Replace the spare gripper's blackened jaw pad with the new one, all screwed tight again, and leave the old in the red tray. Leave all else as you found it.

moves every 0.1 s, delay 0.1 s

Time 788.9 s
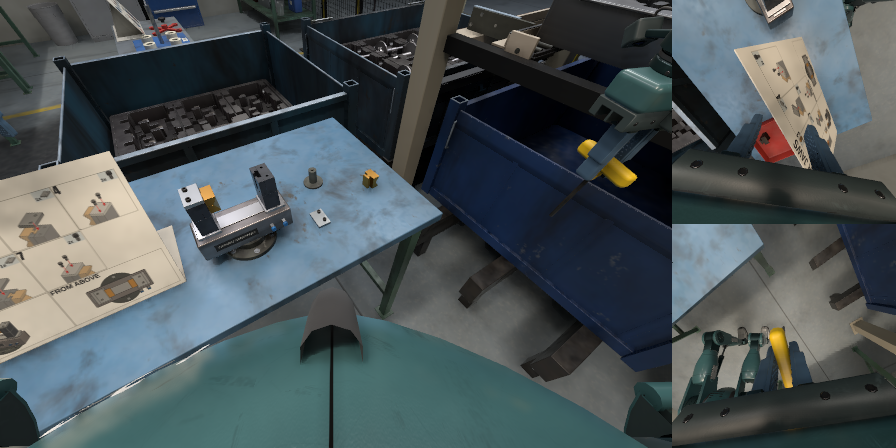C551 R585561324500600500598500518016e626530266 L370559337499600500483500401058e368527265 E499551

B531461542
B530462541
B529463541
B529464540
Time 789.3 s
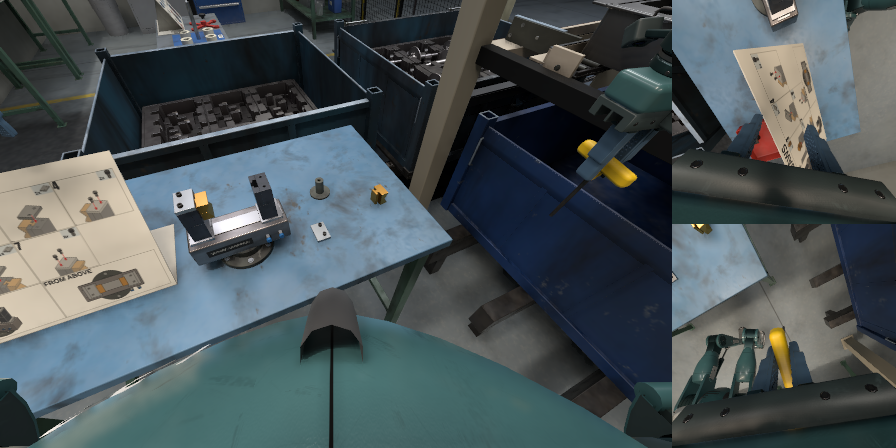C551 R585561324500600500598500518016e626530266 L370559337499600500483500401058e367527265 E499551

B528464539
B527465538
B526467537
B526468535
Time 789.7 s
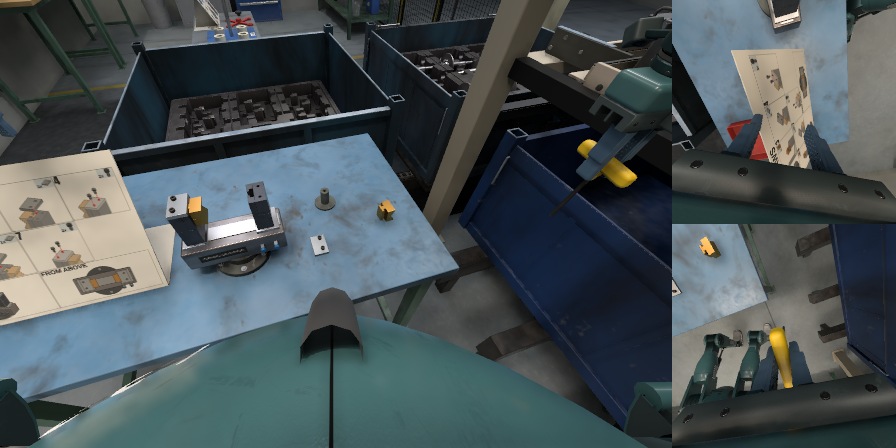C551 R585561324500600500598500518016e626530265 L370559337499600500483500401058e368527265 E499551

B525469533
B523470532
B521472530
B520474529
